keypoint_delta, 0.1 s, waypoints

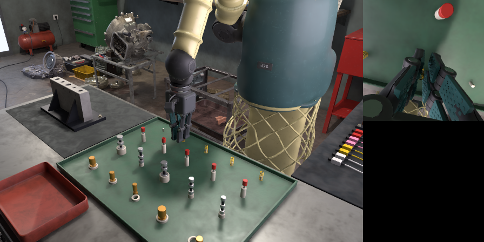R -1 486 813, 0 100 0, -74 0 68, 9. Camera 522, 0 48 88, 100 0 0

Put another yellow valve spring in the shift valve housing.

R501498500494499504501499497
